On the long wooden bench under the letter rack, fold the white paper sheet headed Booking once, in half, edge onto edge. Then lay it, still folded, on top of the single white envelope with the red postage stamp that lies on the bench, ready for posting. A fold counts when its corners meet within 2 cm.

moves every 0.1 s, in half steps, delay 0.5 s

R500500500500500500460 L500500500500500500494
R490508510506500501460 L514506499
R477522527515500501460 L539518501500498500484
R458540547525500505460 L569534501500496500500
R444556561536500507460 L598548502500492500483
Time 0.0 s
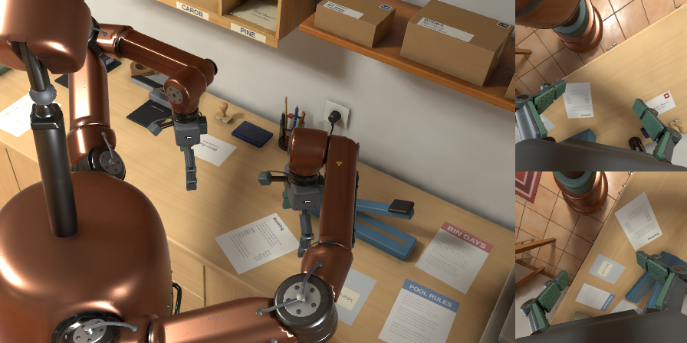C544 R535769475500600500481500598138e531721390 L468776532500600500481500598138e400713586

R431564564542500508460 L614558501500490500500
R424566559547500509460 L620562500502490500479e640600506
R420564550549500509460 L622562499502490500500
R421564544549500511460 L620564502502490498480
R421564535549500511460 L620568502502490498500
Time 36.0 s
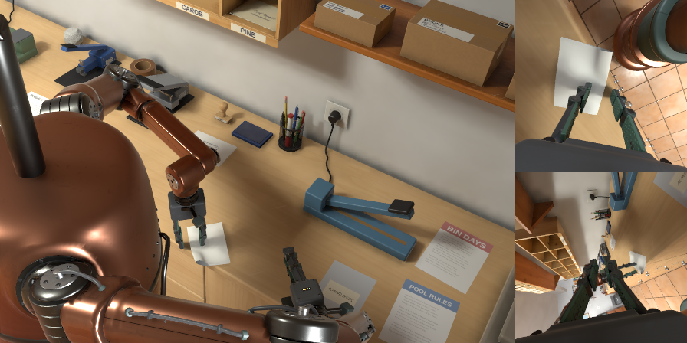C544 R531772457483523596514597480017e522684351 L469833518504600501402504481045e414751585

hold
hold
L500502500500500500497
L500502500500500500496
hold
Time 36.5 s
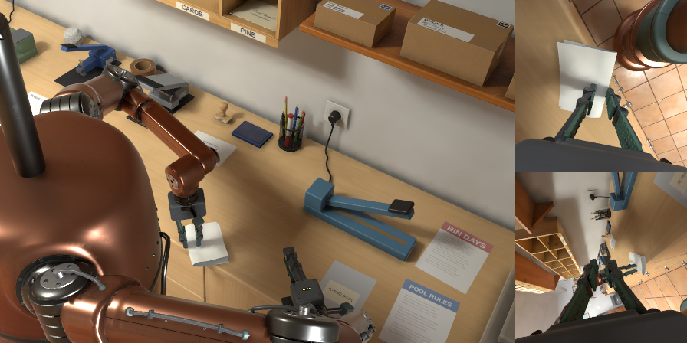C544 R531772457482523596514597480017e522684351 L469833518505600501402505481023e413751585

L500502500500500500503
hold
hold
L500502500
hold
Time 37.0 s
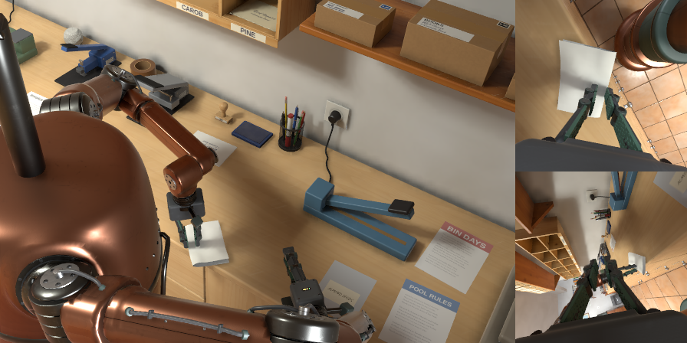C544 R531772457483523596514597480017e522684351 L469833518506600502402506481019e413752585

hold
L495486497497498507500
L491470496496494513510
L489456496
L489454496500498508515
L491466498
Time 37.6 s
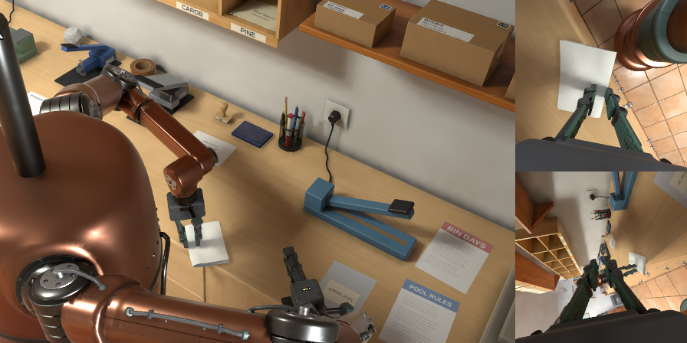C544 R531772457483523596514597480017e522684351 L469833518505600502402506481021e413752585

L498484498500500502504
L506506501
L513522502
L515530503
L513532504
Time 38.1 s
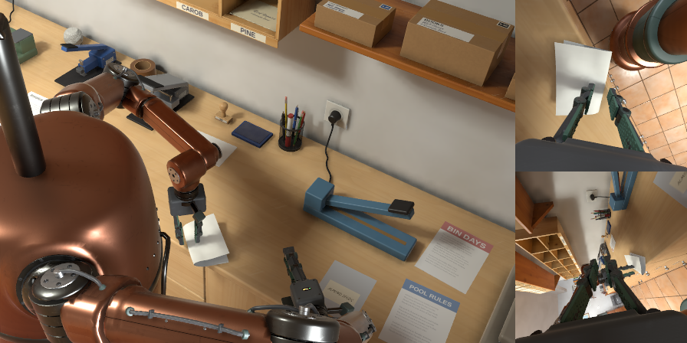C544 R532772457483523596514597480017e522684351 L467827517500600500402500479036e415750586

L509530502
L504526501
L502518500
hold
hold
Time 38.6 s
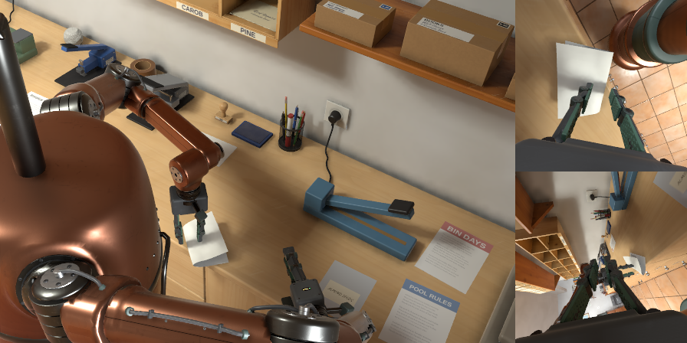C544 R532772457483523596514597480017e522684351 L468828517499600500402499479040e416750585

L500502500
L500502500500500500494
hold
L500502500
hold
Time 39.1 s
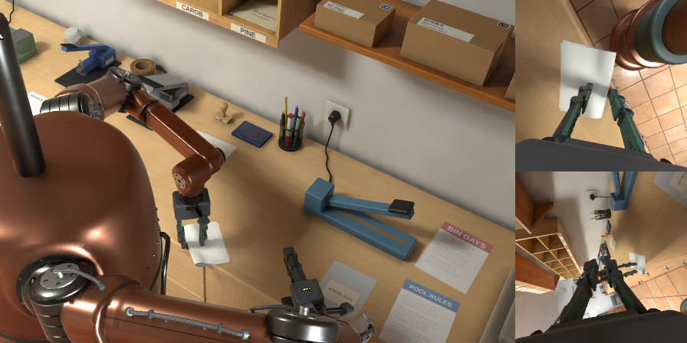C544 R532772457483523596514597480017e522684351 L470832518499600500402499479040e416753584

L500502500500500500492
L498502500
L496502499500500500490
hold
L496504499
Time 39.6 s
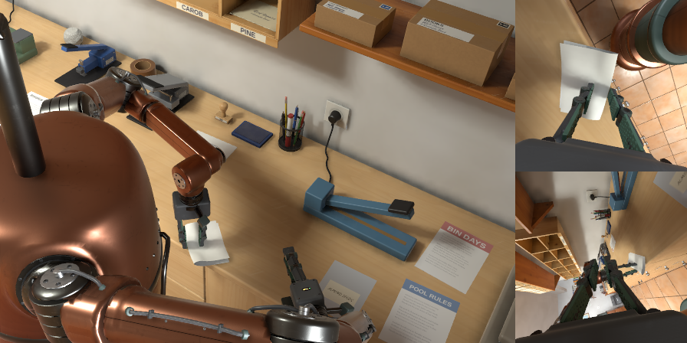C544 R532772457483523596514597480017e522684351 L470833518499600500402499479035e416753584

L496502501
hold
hold
hold
L500502500498500500507
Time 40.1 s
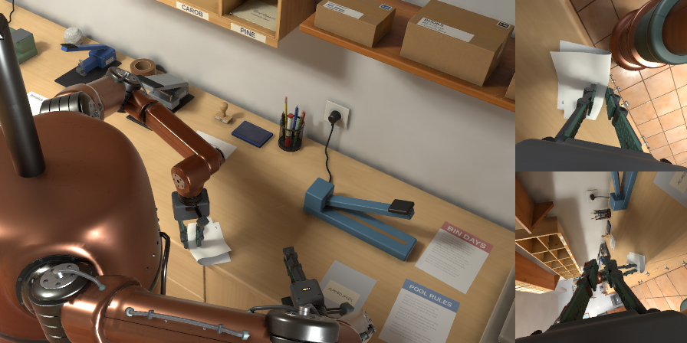C544 R531772457483523596514597480017e522684351 L469833518499600500402499479023e416753584

L504502501498500500516
L506502501
L509502502
hold
L502498502
L498490500
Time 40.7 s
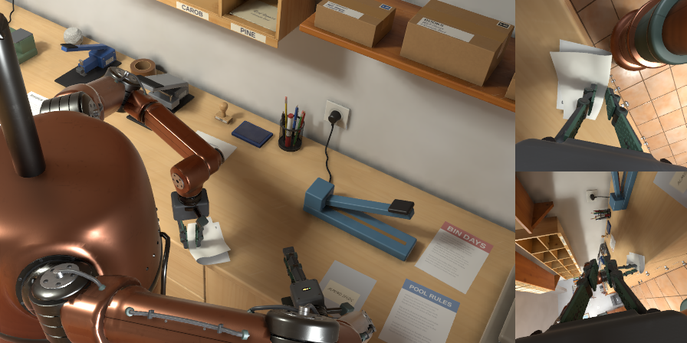C544 R532772457483523596514597480017e522684351 L469833518500600500402500479023e416752585

L494478499
L489462496
L483446495502500500504
L481436495
L483434495
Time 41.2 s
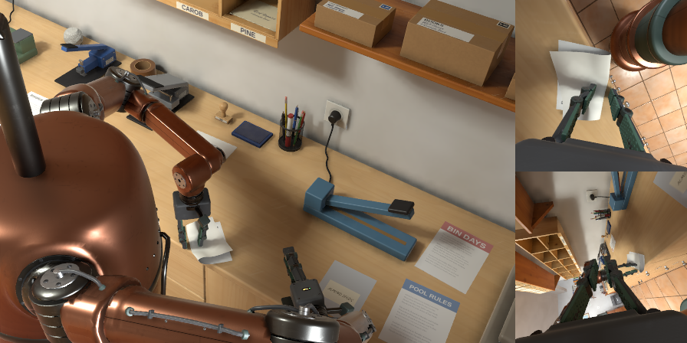C544 R532772457483523596514597480017e522684351 L470833518499600499402499479037e416752585

L489452498500500502500
hold
L498492500
hold
hold
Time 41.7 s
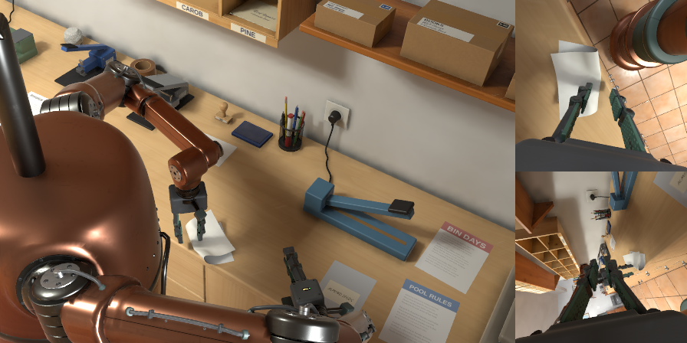C544 R532772457483522596514597480017e522684351 L468825517500600500402500479042e416748586

hold
hold
L517500493500490498488
L532500486500490498484
L532500486500526498500
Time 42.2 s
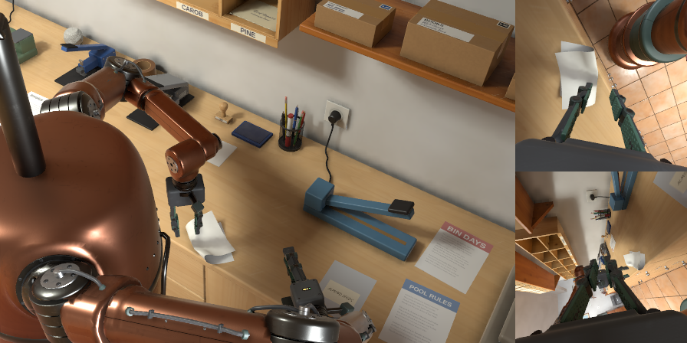C544 R532772457483523596514597480017e522684351 L466819517499600500402499479042e417746588

L519500490500576500486
L506500497500612500500
L500500500500628500496
L498500500500632500500e520466510
L500498500500634500496
L500498500500634500500
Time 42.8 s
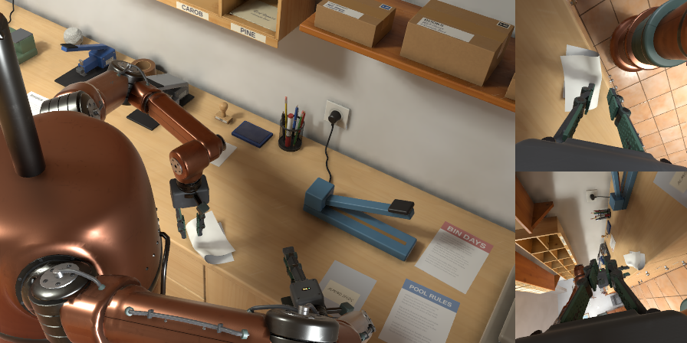C544 R531772457483523596514597480017e522684351 L470819515500600500402500478027e420748586

L500504500498626500500
L498528500500590500500
L500554500500548500500
L500566500500518500500
L500560500
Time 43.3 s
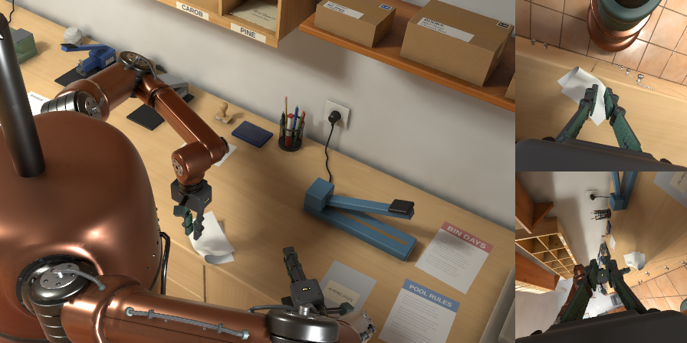C544 R532772457483523596514597480017e522684351 L471819515500600501422500562014e426741588

L500544500
L498532498
L498522500
L502514502
L516508509
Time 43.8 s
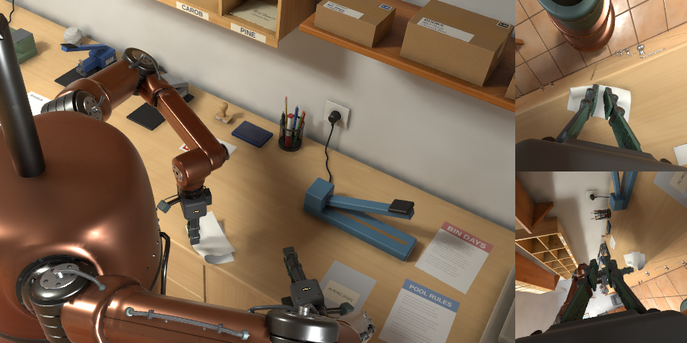C544 R532772457483523596514597480017e522684351 L471826515500600500470500595014e428740588

L532504518
L539502525
L537502524
L526502518
hold
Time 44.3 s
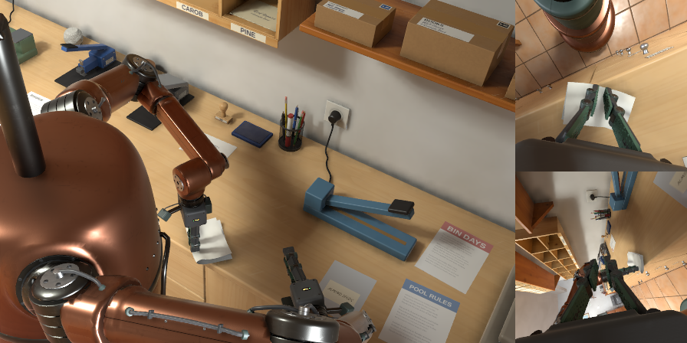C544 R532772457483523596514597480017e522684351 L471833515500600500471500596014e427744587

hold
hold
hold
L500502502498500498500
L498502502496500499514
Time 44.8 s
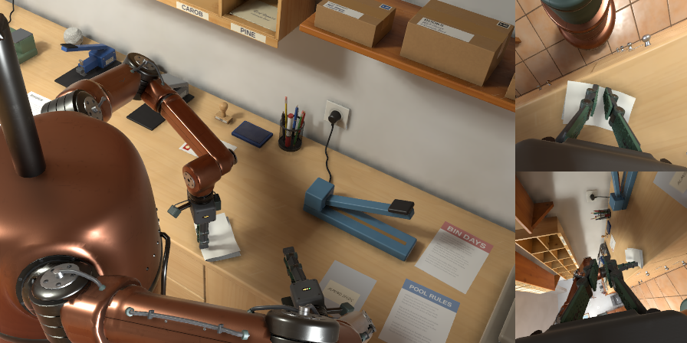C544 R532772457483523596514597480017e522684351 L477833519500600500471500596014e429742587

L498500500
L498500500498500500529
hold
hold
hold
hold
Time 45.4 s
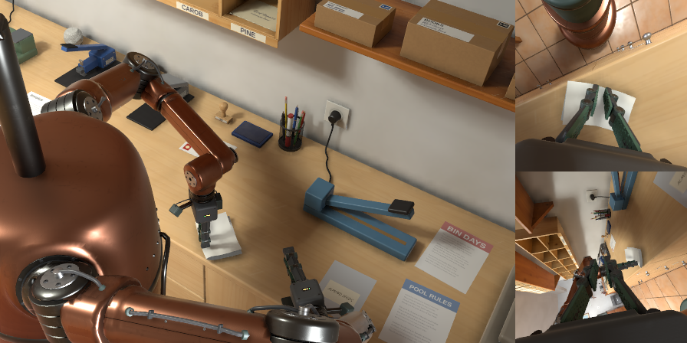C544 R531772457483523596514597480017e522684351 L478833519501600499471501596014e428742587

hold
hold
hold
L500502500500500500515
hold
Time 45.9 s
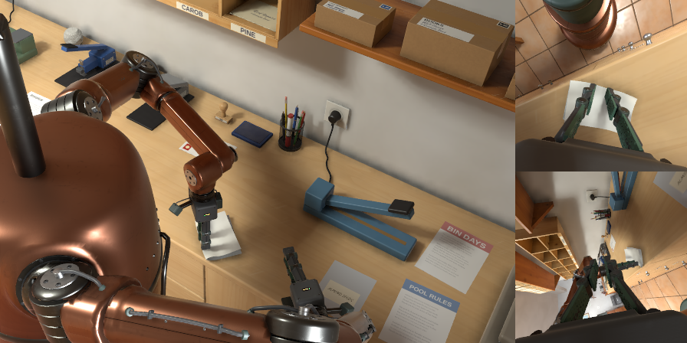C544 R532772457483523596514597480017e522684351 L478833519501600498471502596031e428741588

hold
hold
L498502500500500500516
hold
L498504500
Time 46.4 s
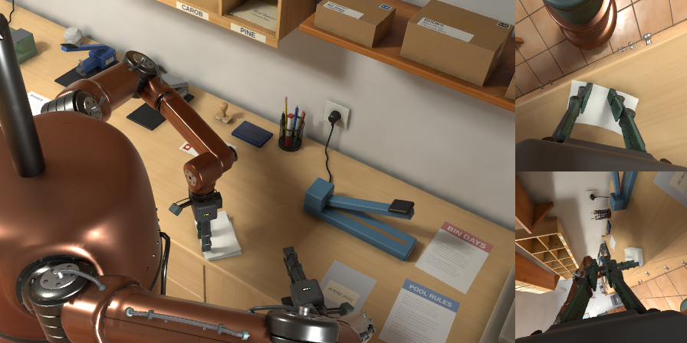C544 R532772457483523596514597480017e522684351 L478833519501600498471502596044e428741588

hold
L500502498502500500500
L500502498502500502500
L500504498502500502500
hold
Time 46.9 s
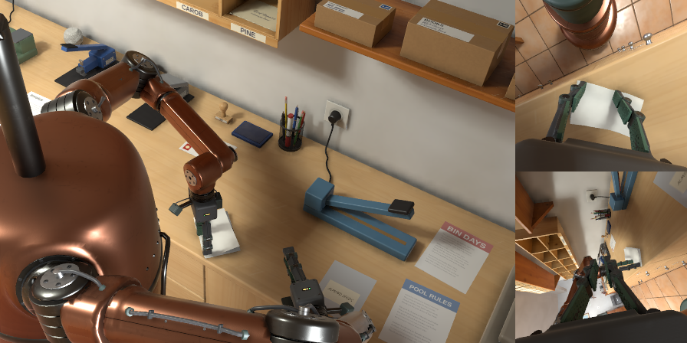C544 R532772457483523596514597480017e522684351 L478833519501600498471502596072e428741588

hold
hold
L500502502
L500502502498498498490
L500500502498498498490
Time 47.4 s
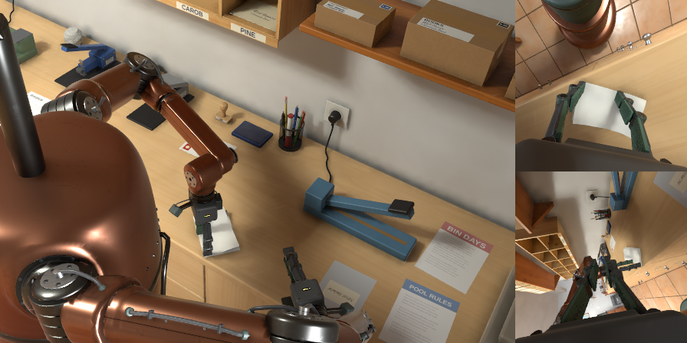C544 R532772457483523596514597480017e522684351 L478833519500600499471501596073e429742587

L498498500498500498490
L500500500498500500490
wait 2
L500502498498500500490
L500502498498500498490
L500502498498500498490
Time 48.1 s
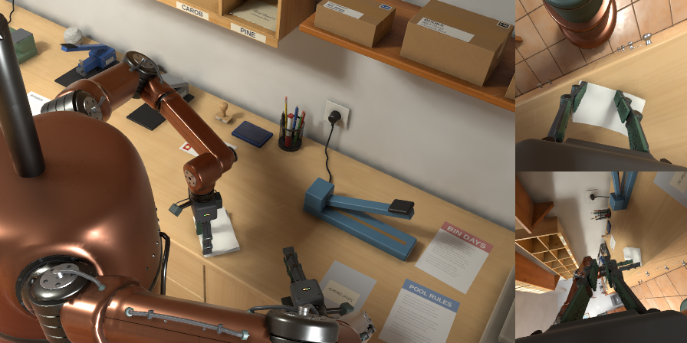C544 R531772457483523596514597480017e522684351 L478833519501600499470501595063e428742587

L500502498500500500494
hold
hold
hold
L500502500498500498490
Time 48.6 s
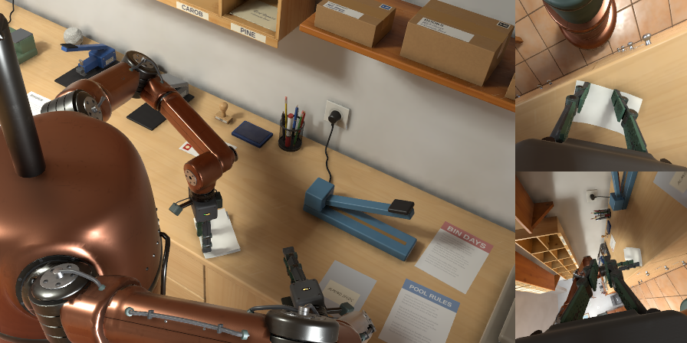C544 R531772457483523596514597480017e522684351 L478833519500600499470501595048e428741588

L500502500498500498490
L500504500498500500490
L500504498
L500504498500500500497
hold
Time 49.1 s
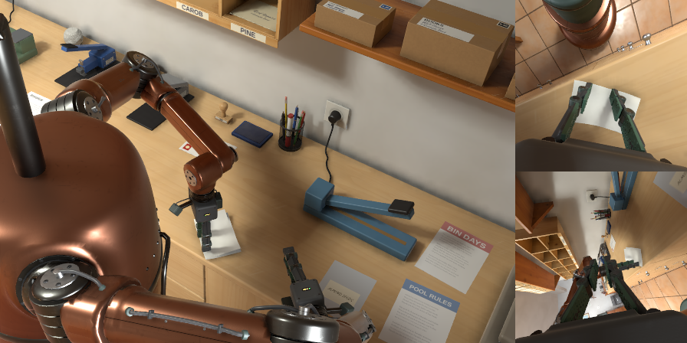C544 R532772457483523596514597480017e522684351 L478833519500600499470501595043e428742587

L500502498498500500490
L500504498498500500490
L500504498500500500490
L500504498504500501500
L499502496509500502500
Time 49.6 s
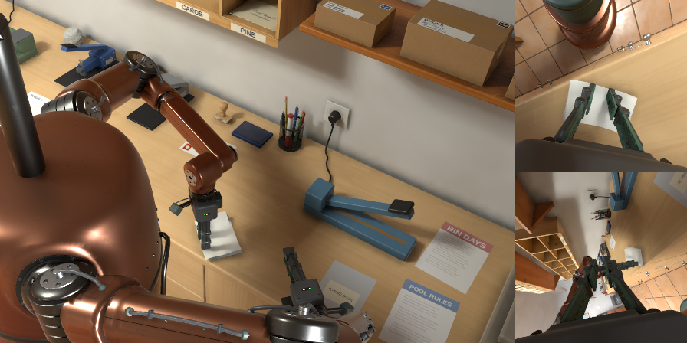C544 R531772457483523596514597480017e522684351 L478833520500600499470501595027e428741588

hold
L500502498504500501515
hold
L500500500500500500529
hold
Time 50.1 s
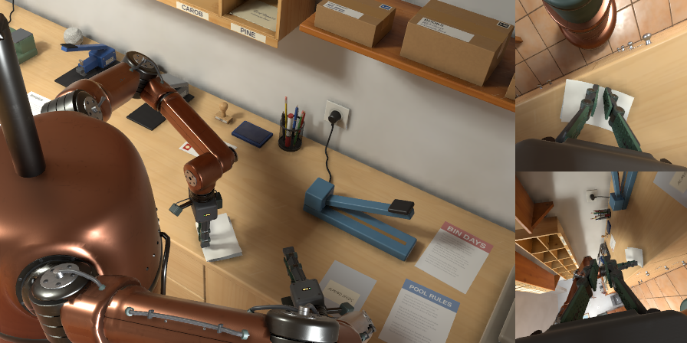C544 R531772457483523596514597480017e522684351 L478833519500600499470501595013e428742587

hold
hold
L500500500500500500514
hold
hold
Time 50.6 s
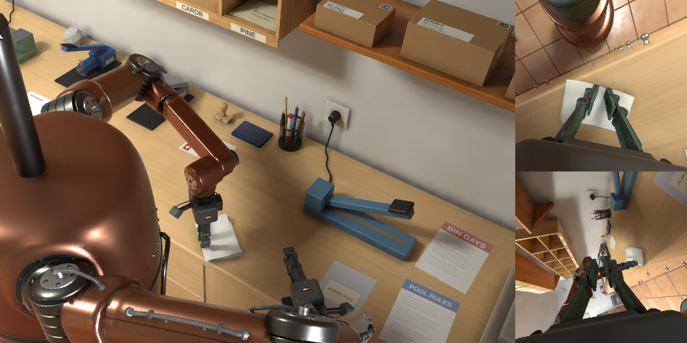C544 R531772457483523596514597480017e522684351 L478833519500600502470498595026e430743586

L500502500
L500502500500500500514
hold
L500504500
L500504500498500500500
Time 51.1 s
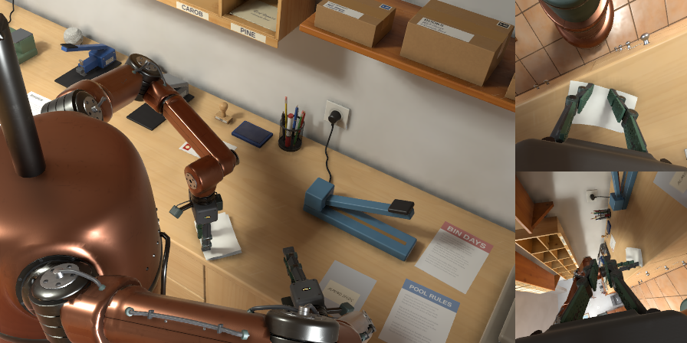C544 R532772457483523596514597480017e522684351 L478833519499600502470498595052e430743586

L498504500498500498500
L496504501496500499500
L492502500
L485502499
L483502495
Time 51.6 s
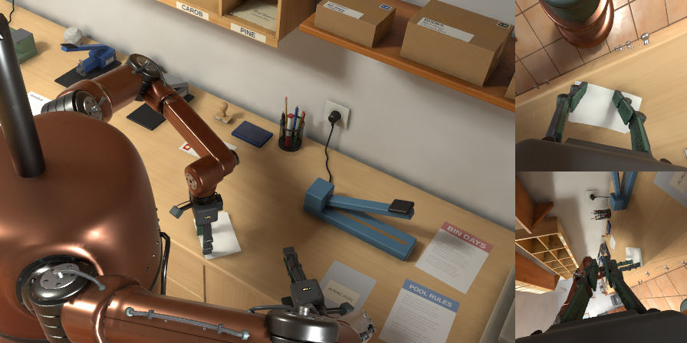C544 R532772457483523596514597480017e522684351 L478833519499600502470498595070e430743586

L485498497
L489490498
L496478499
L500464500
L500442500
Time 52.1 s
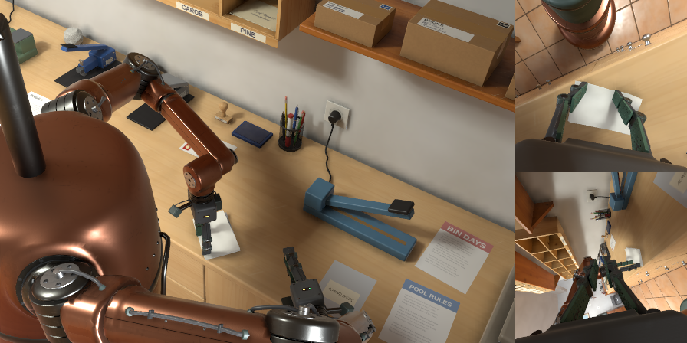C544 R532772457483523596514597480017e522684351 L477833519500600500470500596070e429742587

L500428500
L498442500
L500468498
hold
hold
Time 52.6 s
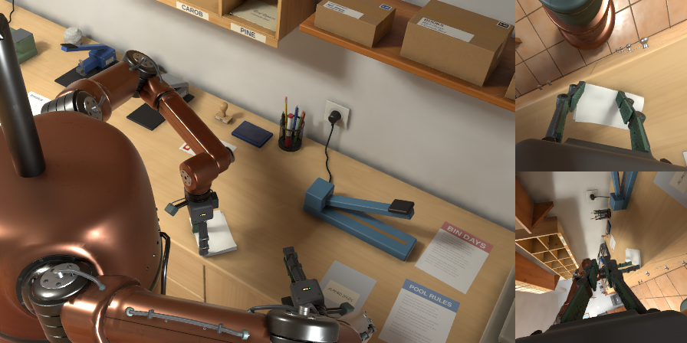C544 R532772457482523596514597480017e522684351 L475830518500600500470500596072e428741588

hold
hold
L485502538500500500478
L471506575500498500460
L465518594500498500460
